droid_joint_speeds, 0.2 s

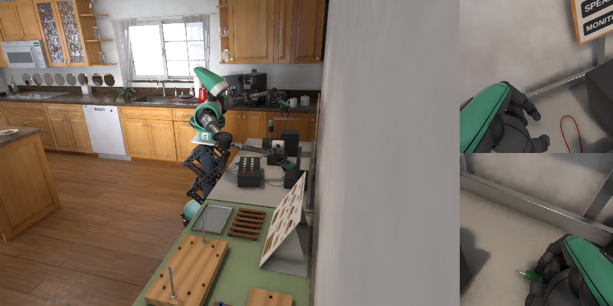R joints 63 53 -67 62 92 -37 9, 645 -349 -3, 3 39 -92, 100 -9 0, 0, tips 18 35 105, 19 56 107, 7 44 70, -10 40 62, -21 39 56. L joints 99 47 -76 92 73 -72 51, 610 157 266, 0 -21 -98, -100 -2 0, 13, tips 15 -27 124, 15 -66 126, 6 -43 74, -10 -40 66, -21 -39 60. Torso joints 254. Base. Camera 556 -2178 899, -16 91 -38, 99 16 -3

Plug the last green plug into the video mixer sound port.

[0.06, 0.08, -0.02, 0.15, -0.12, -0.04, 0.22, 1.00, -0.001, -0.019, 0.011, -0.004, 0.016, 0.014, 0.000, 0.000, -0.009, 0.000, -0.001, -0.009, -0.003, 0.000, -0.008, 0.00, 0.00, 0.00, 0.00, 0.00, 0.00, 0.00, 0.87, 0.000, 0.000, 0.000, 0.000, 0.000, 0.000, 0.000, 0.000, 0.000, 0.000, 0.000, 0.000, 0.000, 0.000, 0.000, 0.000, 0.000, 0.000, 0.00]
